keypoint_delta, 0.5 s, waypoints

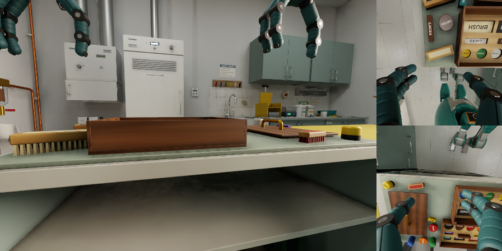R 209 -134 301, 0 100 0, -95 0 -32, 92, tips 0 -57 146, 12 52 147, -12 52 147. L -248 -117 258, 0 100 -1, 99 0 16, 93, tips 0 58 146, 12 -52 147, -12 -52 147. Base. Camera 940, 0 9 100, 100 0 0

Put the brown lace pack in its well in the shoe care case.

R553521519459500515542500484t500515500i500484500m500484500 L463552560466500500536501504t500485500i500522500m500522500
